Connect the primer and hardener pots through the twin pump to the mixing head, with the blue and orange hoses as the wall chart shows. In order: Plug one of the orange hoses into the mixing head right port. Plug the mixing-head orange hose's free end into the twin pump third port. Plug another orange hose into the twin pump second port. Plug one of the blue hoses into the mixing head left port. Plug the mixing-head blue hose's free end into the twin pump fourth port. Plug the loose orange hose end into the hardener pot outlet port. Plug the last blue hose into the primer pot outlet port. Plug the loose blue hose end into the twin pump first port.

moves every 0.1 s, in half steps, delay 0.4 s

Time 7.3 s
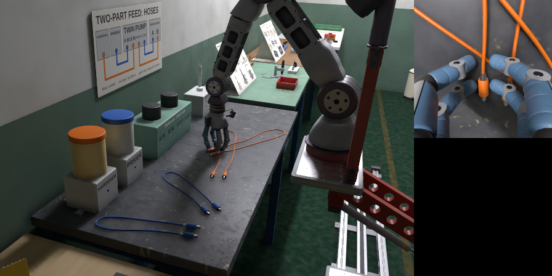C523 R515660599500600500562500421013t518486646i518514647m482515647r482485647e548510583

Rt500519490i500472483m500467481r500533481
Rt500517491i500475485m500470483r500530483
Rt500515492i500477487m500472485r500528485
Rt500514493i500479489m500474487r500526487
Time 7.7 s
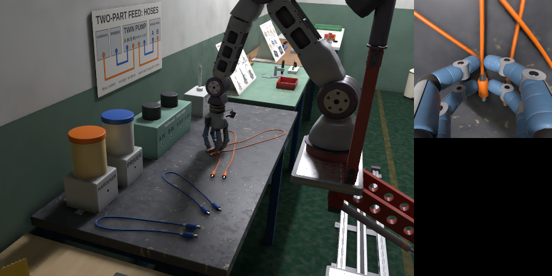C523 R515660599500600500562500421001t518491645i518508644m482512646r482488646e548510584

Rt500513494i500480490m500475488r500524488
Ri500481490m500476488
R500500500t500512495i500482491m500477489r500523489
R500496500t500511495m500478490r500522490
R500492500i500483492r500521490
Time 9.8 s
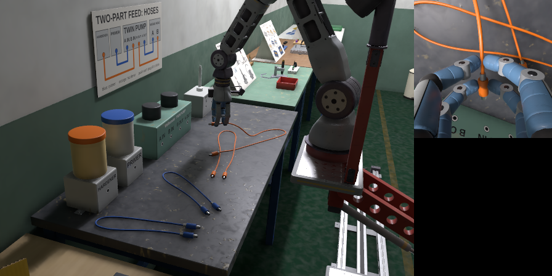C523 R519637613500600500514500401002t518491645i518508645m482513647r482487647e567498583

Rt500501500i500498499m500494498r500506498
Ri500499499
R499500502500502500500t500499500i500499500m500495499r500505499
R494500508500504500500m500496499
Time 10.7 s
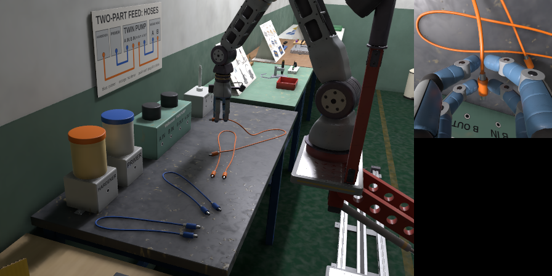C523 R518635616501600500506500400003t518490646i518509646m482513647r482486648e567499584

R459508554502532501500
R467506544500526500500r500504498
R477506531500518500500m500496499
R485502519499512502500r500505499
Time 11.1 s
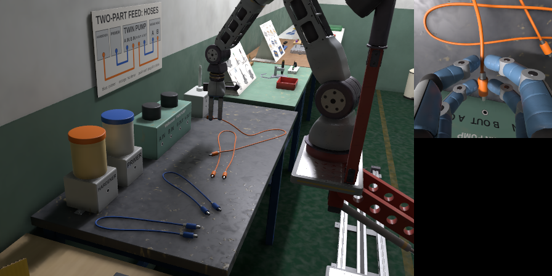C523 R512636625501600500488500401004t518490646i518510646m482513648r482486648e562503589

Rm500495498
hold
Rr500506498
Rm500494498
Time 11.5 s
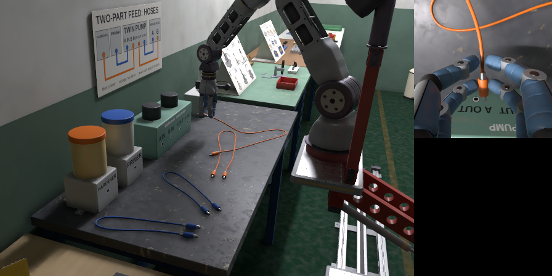C523 R505637633500600500471500404007t518489646i518511646m482514648r482486647e558507594

hold
Rr500507498 B500499500
Rm500493497r500507497 B500498500
Rr500508497 B500496500
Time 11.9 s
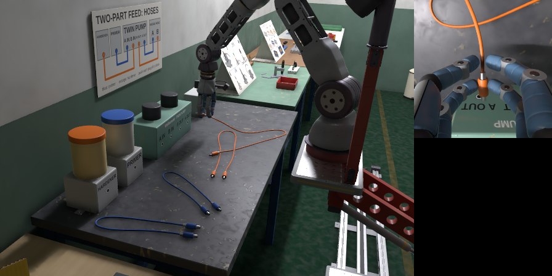C523 R505637633500600499470499405007t518489646i518511646m482513647r482486647e558508594

B500494500
Rr500508497 B500492500
Rm500492498r500509497 B500491500
B500491500
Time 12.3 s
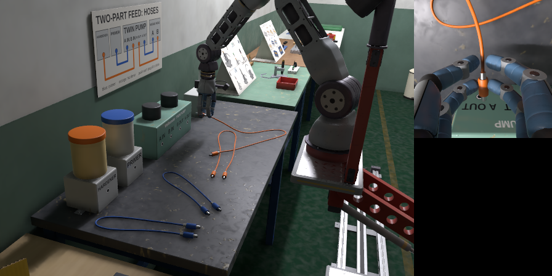C523 R505637634500600499470499404007t518489646i518511646m482513647r482487647e559507595

Rr500509496 B500490500
Rm500491497 B500490500
Rr500510496 B500489500
Rm500490496 B500489500
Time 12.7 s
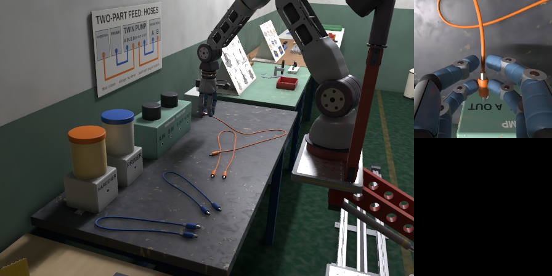C523 R507637638500600499470499404007t518489646i518511646m482513647r482487647e560507598

B500489500
Rr500510496 B500491500
Rm500489496 B500492500
Rr500511496 B500493500
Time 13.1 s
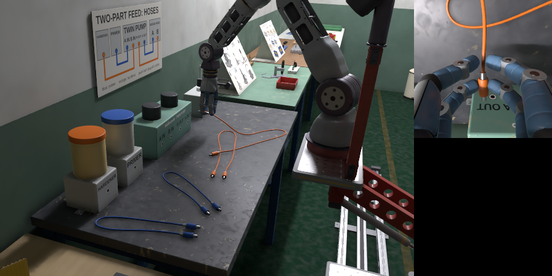C523 R508637642500600499470499405007t518489646i518511646m482513647r482487647e561507602

B500494500
B500495500
Rm500488495
Rr500512496 B500497500
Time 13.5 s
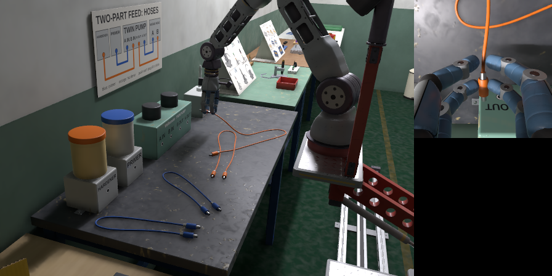C523 R509637645500600499470499405007t518489646i518511646m482513647r482487647e563507605

B500491500
Rm500488495 B500478500
Rr500513495 B500463500
Rm500487495 B500451501
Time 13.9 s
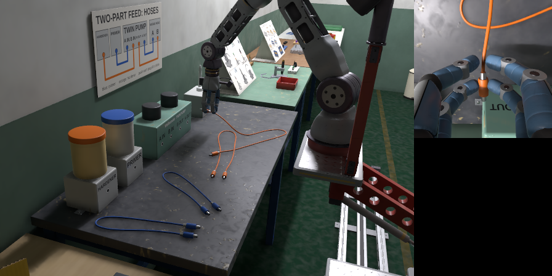C523 R510637646500600499470499404007t518489646i518511646m482513647r482487647e563507607

B500442501
Rr500513494 B500436500
Rr500514494 B500434500
B500436500
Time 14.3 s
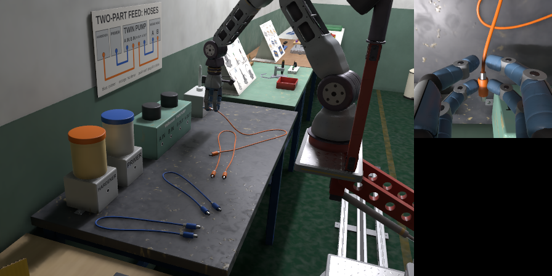C523 R515637661500600499470499404007t518489646i518511646m482513647r482487647e568507619

Rr500514494 B500442501
B500451500
Rm500486494r500514493 B500462500
Rr500515493 B500475500
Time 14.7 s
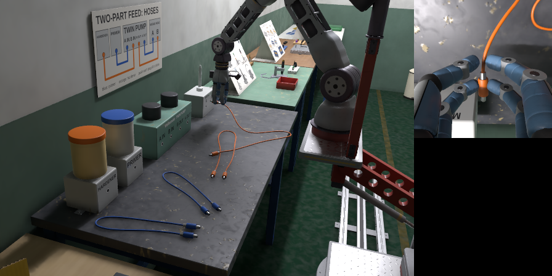C523 R524637686500600499470499404007t518489646i518511646m482513647r482487647e577507643

hold
hold
hold
Rm500485494
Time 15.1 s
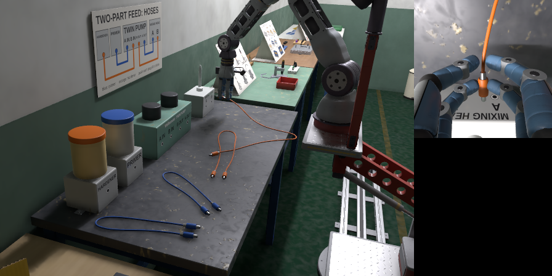C523 R529637699500600499471499404007t518489646i518511646m482513647r482487647e582507659

Rr500516493
hold
hold
hold
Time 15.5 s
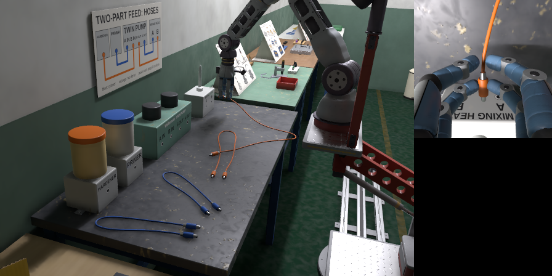C523 R529637699500600499471499404007t518489646i518511646m482513647r482487647e582507659

R501502503
R499506506m500484494r500517493
R499514513499502497500
R500520520
R499528526498504495500m500484493r500517492
R500528530498504495500r500518492
R500532530498504495500
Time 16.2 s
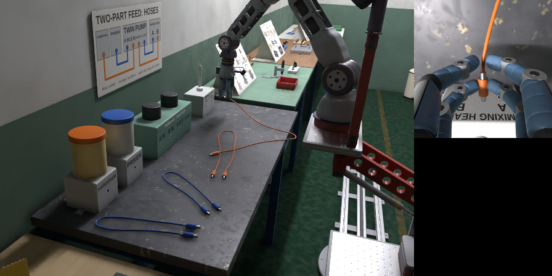C523 R529639700500600499470499405007t518489646i518511646m482512647r482487647e582509660

R500528530500504496500
R495526526500502496500
R493520521499502497500
R489512515m500483493r500519492
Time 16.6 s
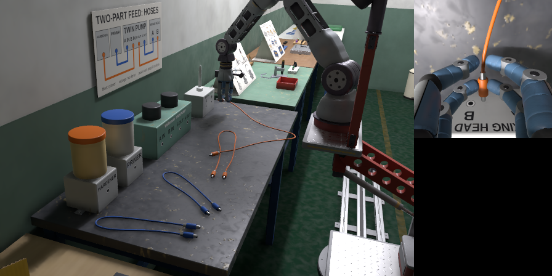C523 R529644706504600498468499405007t518489646i518511646m482512647r482487647e578514666

R489506510r500519491
R491500505501500498500m500483492
R495500502
R497500501500500500500
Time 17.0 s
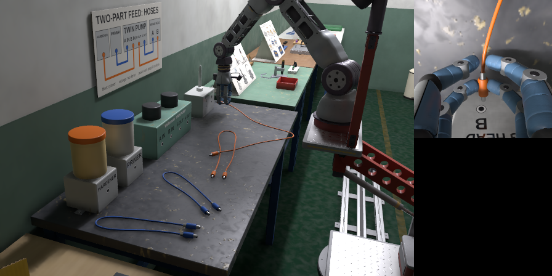C523 R527649710506600497466499406007t518489646i518511646m482512647r482487647e575519670

hold
R500500500r500520491
hold
hold
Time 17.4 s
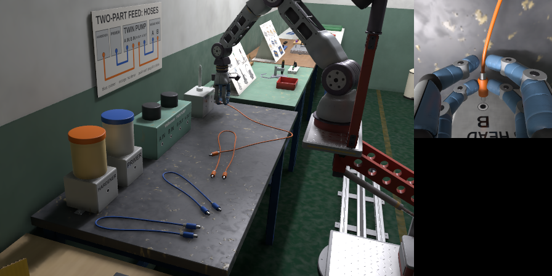C523 R526649711507600497466499406007t518489646i518511646m482512647r482487647e574520670

Rm500482492
hold
R497500501
R495498502r500521490
R492498503
R491498505
R491500505
R492500503
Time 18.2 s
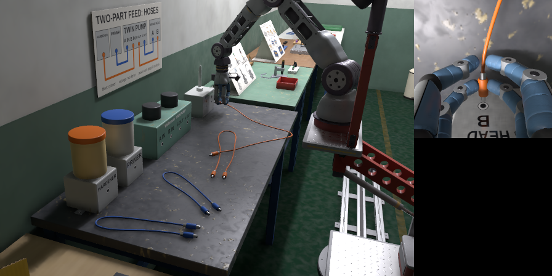C523 R526649711506600497466499406007t518489646i518511646m482512647r482487647e574520670

R492500503
R494500504
R495500502m500481491r500522489
R497498501
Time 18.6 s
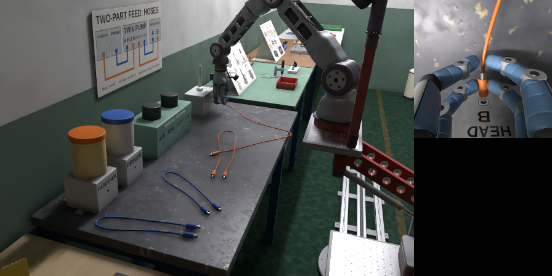C523 R524649712506600497466499406007t518489646i518511646m482512647r482487647e573521670

hold
Rr500521490
hold
hold
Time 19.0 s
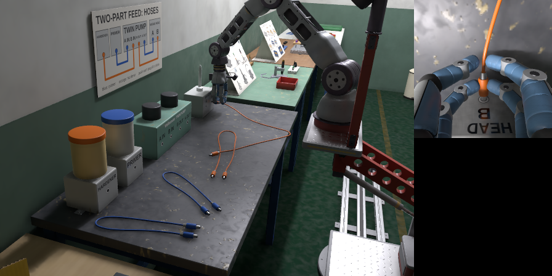C523 R523649712506600497466499406007t518489646i518511646m482512647r482488646e573521671

R497500501
R495500502
R493500501
R492500503m500480491
R489500504
R488500503
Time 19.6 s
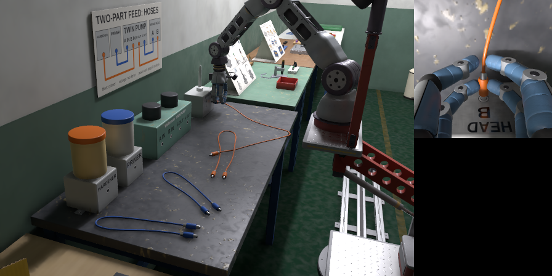C523 R523648712507600497466499406007t518489646i518511646m482512647r482488646e572522671

R488500503
R488500503
R488500503m500480490
R488498503
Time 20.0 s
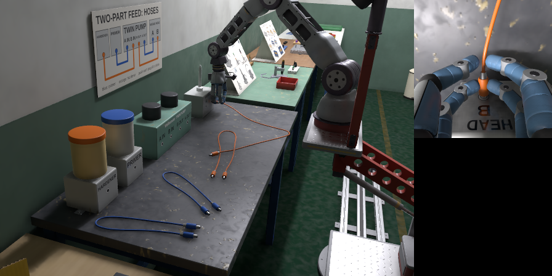C523 R522649713507600497466499406007t518489646i518511646m482512647r482488646e572522671

R489498504
hold
R492500503
hold
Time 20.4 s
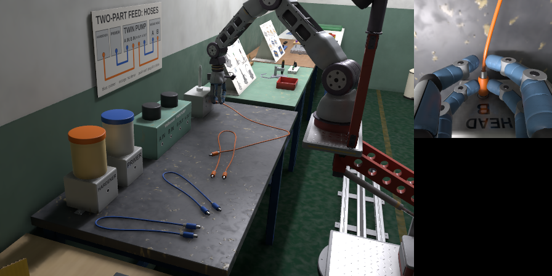C523 R521649713507600497466499406007t518489646i518511646m482512647r482488646e571523671

Rm500480490
R492498503
R489498504
hold
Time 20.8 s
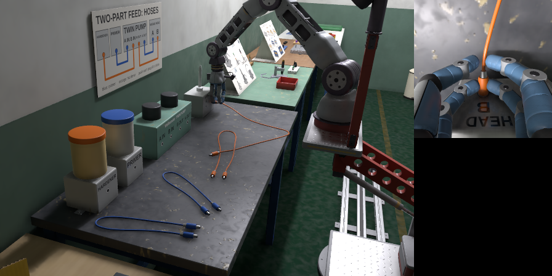C523 R520649713507600497466499406007t518489646i518511646m482512647r482488646e571523671

Rm500479490
hold
hold
R495500502
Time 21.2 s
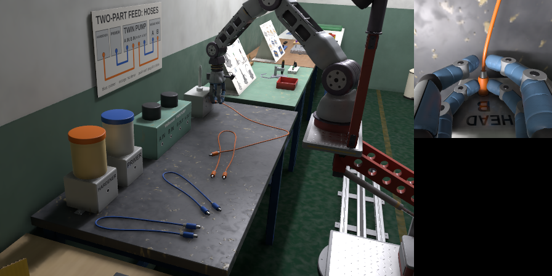C523 R520649713507600497466499406007t518489646i518511646m482512647r482488646e571523671

R496500500
R498500499
R500500500
R501500498
R503500499
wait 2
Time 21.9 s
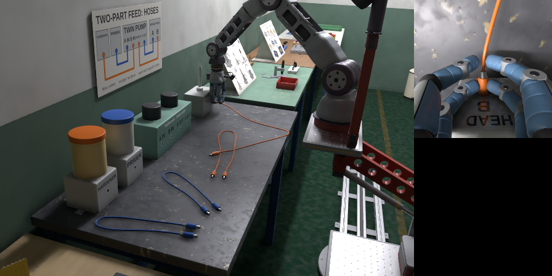C523 R520649713506600497466499406007t518489646i518511646m482512647r482488646e571523671

R501500498t500496500i500504500m500483491r500517491
Rt500492501i500508501m500488492r500513493
Rm500489492r500511492
Rt500496500m500491493r500511493
R500498500i500502500m500492495r500509494
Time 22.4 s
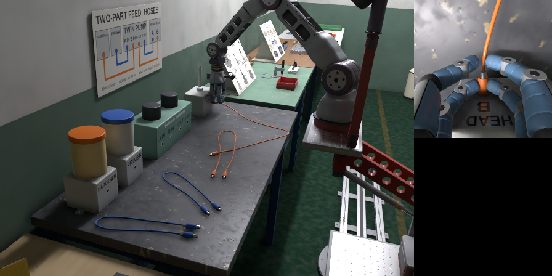C523 R520649713506600497466499406008t518488646i518512646m482512647r482488646e571523671

Rm500494497r500508496
Rm500495498r500507496
Rm500497499r500505498
Rm500498499r500504498
Rm500500501r500502499
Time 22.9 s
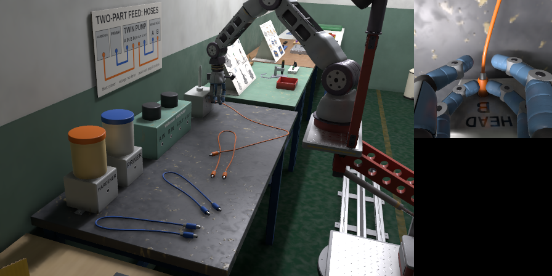C523 R520649713506600497466499406022t518481646i518519647m482511643r482488644e571523671

Rm500501501r500501500
Rm500502501r500499501
Rm500503501r500498501
Rm500504502r500497502
Rm500505502r500496502
R501502498m500504502r500495502
Rm500503501
Rr500497501
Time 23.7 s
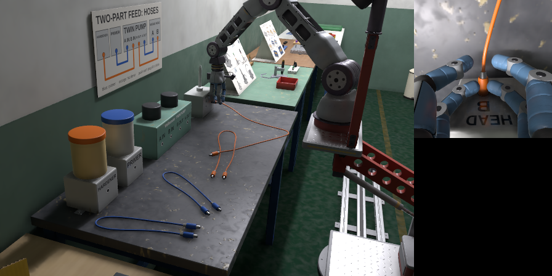C523 R520648713506600497466499406022t518481646i518519647m482514645r482487644e572523671

hold
hold
R500496500
R503490499
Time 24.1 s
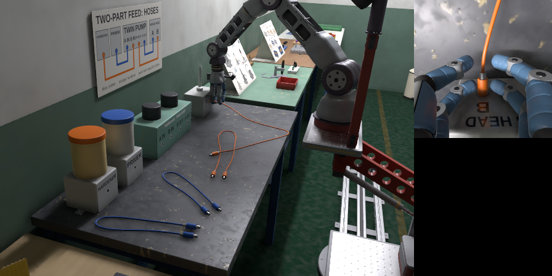C523 R520649713506600497466499406022t518481646i518519647m482518647r482482647e571523671

R505482498501500503500
R507474494
R508468486502498505500
R511464474502496505500
R516464455502494505500
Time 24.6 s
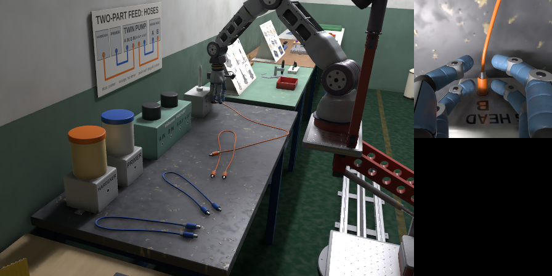C523 R521647713506600497466499406022t518481646i518519647m482519647r482481647e573521670

R514468438500490504500
R511474426500486504500
R508484418501484503500
R503492409500480500500
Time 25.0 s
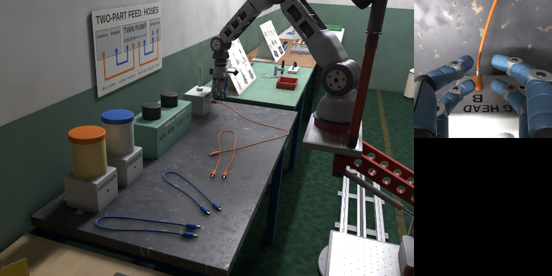C523 R524639706502600499469500405022t518481646i518519647m482519647r482481647e577514665

R498500405500478500500
R493506403500476500500
R492508400500476500500
R490508399498476499500
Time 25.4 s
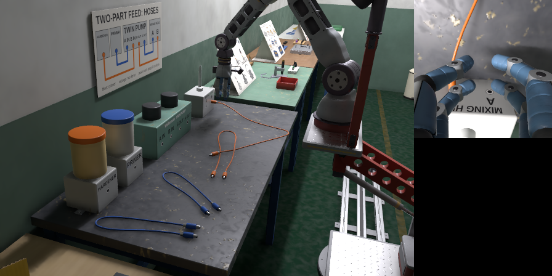C523 R525636691500600500479500402022t518481646i518519647m482519647r482481647e581506655

R493508398497476501500
R492510400497474501500
R491508402500474500500
R489508401500474500500
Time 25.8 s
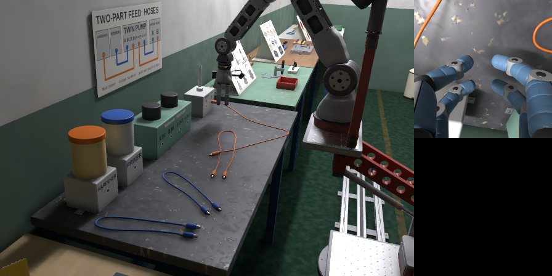C523 R523638668500600500498500400022t518481646i518519647m482519647r482481647e580503645

R490508399498476499500
R490508399498476499500
R490508399498476499500
R492508400499476502500
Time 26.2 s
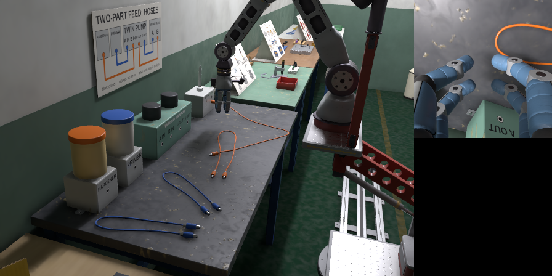C523 R522639650500600500515500401022t518481646i518519647m482519647r482481647e579502635

R492508400499474502500
R490508399500474500500
R490510399498476499500
R492510400498476499500
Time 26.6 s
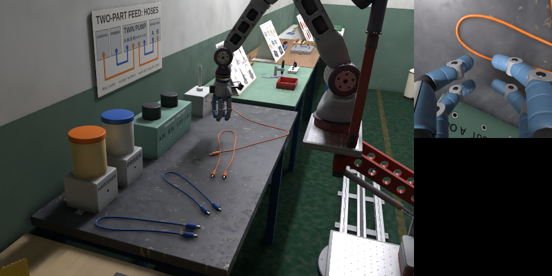C523 R520641627500600500533500406022t518481646i518519647m482519647r482481647e577502625

R492510405498476499500
R490516414498480499500
R490524425499484502500
R488532442499490502500
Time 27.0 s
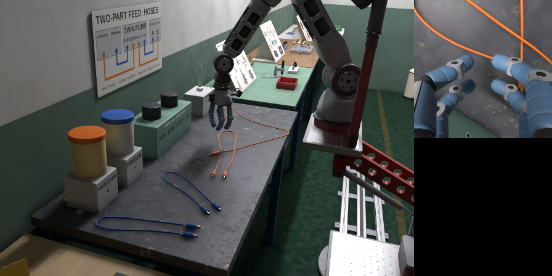C523 R519643609500600500548500412022t518481646i518519647m482519647r482481647e574504614

R491538457500494500500
R493542473498498499500
R494540480
R496536489
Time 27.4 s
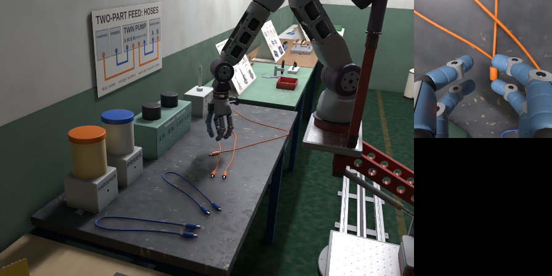C523 R516648592500600500558500419022t518481646i518519647m482519647r482481647e571508605

R498528495
R498518499
R500510500
R500506500
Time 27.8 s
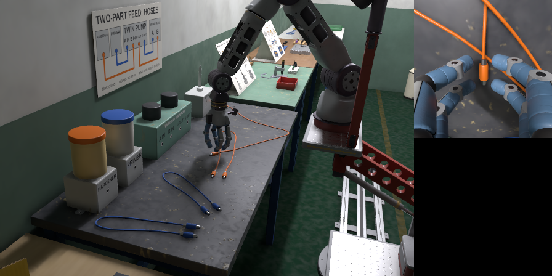C523 R515655589501600500559499419022t518481646i518519647m482519647r482481647e565513602

hold
hold
hold
R500502500
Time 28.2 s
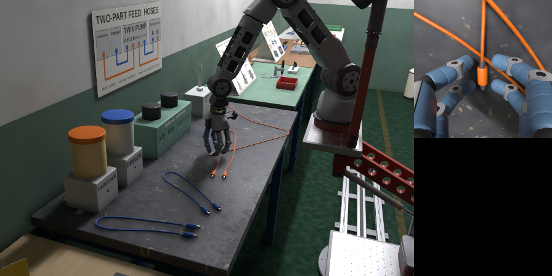C523 R515658589501600499559499419022t518481646i518519647m482519647r482481647e563515601

R500504500
R500508500
R501510503
R505508504
R508504506
R510502507
